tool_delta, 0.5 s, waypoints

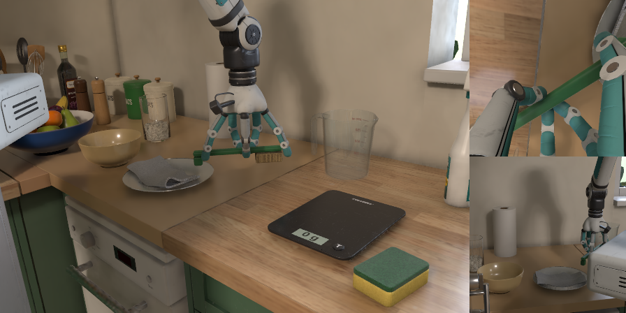R 10 302 925, 0 100 0, 0 0 100, 15, tips 0 -16 146, 89 -29 145, 8 12 146, -9 13 146, -90 -29 145. Camera 390, -2 32 95, 100 5 0

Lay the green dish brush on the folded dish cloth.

R576513491500500542485t500515491i500500500m498489495r504487493l500500500
